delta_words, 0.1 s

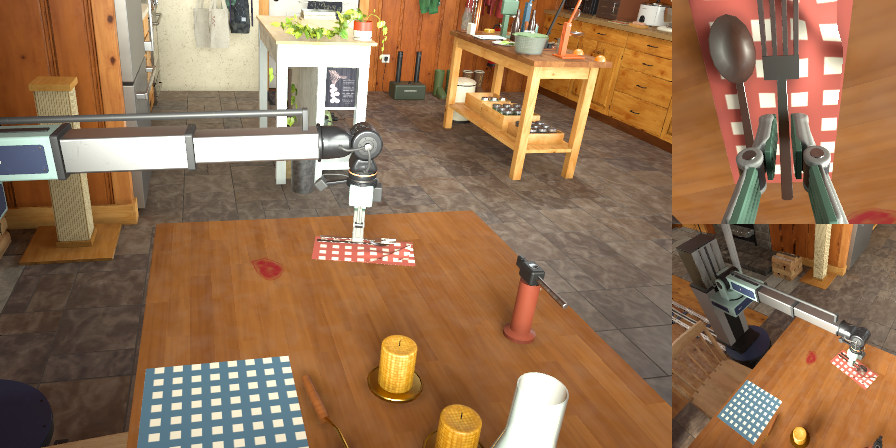R 84 612 1245, 0 100 0, -5 0 -100, 11. Base. Camera 1418, 2 43 90, 100 -5 0

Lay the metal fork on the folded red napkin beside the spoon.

R right 8 near 2 tipnear 1 ccw 5 close 11 B500500500
